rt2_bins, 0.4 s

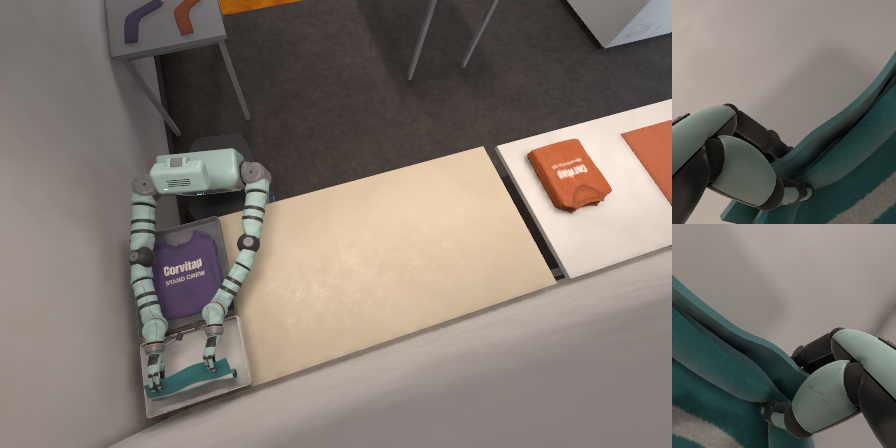R 935 -154 149, 84 5 -54, 54 3 84, 11, tips 13 29 103, 18 52 105, 3 52 104. L 904 26 149, 85 -1 -53, -53 1 -85, 7, tips 13 -24 106, 20 -43 106, 3 -43 105. Base. Camera 866 449 1430, -34 7 -94, 14 99 3

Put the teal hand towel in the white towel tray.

0 117 126 111 128 144 128 255 128 128 128 128 128 128 128 128 128 117 126 110 128 144 128 255 128 128 128 128 128 128 128 128 128 128 128 128
